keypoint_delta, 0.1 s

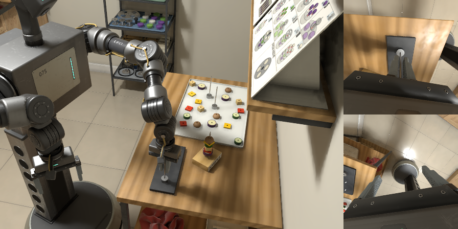R -323 829 667, 0 100 0, -89 0 -45, 110. L -1 963 852, 0 100 0, -93 0 37, 13. Base. Camera 1053, 2 63 77, 100 -3 0

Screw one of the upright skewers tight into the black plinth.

R500500500 L500500500498500481502500518 B500500500
